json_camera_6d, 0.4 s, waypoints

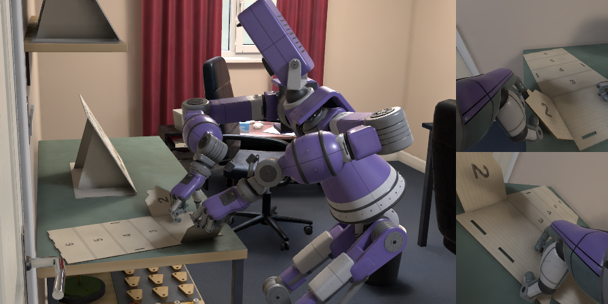R -118 197 1793, -2 97 25, -75 15 -65, 28, tips 16 17 107, 16 76 107, 6 44 74, -10 40 65. L -45 188 1586, -25 72 64, 89 -9 44, 18, tips 16 -24 106, 17 -70 107, 6 -44 74, -10 -41 66. Base. Camera 1460, 3 -97 -25
{"right": {"position": [-0.118, 0.197, 1.793], "rotation": [0.666, 0.199, -0.719, -0.746, 0.152, -0.648], "gripper": 0.028, "thumb": [0.016, 0.017, 0.107], "index": [0.016, 0.076, 0.107], "middle": [0.006, 0.044, 0.074], "ring": [-0.010, 0.040, 0.065]}, "left": {"position": [-0.045, 0.188, 1.586], "rotation": [-0.381, -0.684, 0.622, 0.891, -0.093, 0.444], "gripper": 0.018, "thumb": [0.016, -0.024, 0.106], "index": [0.017, -0.070, 0.107], "middle": [0.006, -0.044, 0.074], "ring": [-0.010, -0.041, 0.066]}, "base": [0.000, 0.000, 0.000]}

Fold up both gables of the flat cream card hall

{"right": {"position": [-0.117, 0.200, 1.793], "rotation": [0.666, 0.199, -0.719, -0.746, 0.151, -0.649], "gripper": 0.015, "thumb": [0.017, 0.026, 0.105], "index": [0.017, 0.068, 0.105], "middle": [0.006, 0.044, 0.072], "ring": [-0.010, 0.040, 0.064]}, "left": {"position": [-0.075, 0.161, 1.641], "rotation": [-0.377, -0.684, 0.624, 0.894, -0.092, 0.439], "gripper": 0.018, "thumb": [0.016, -0.024, 0.106], "index": [0.017, -0.070, 0.108], "middle": [0.006, -0.044, 0.073], "ring": [-0.010, -0.041, 0.066]}, "base": [0.000, 0.000, 0.000]}
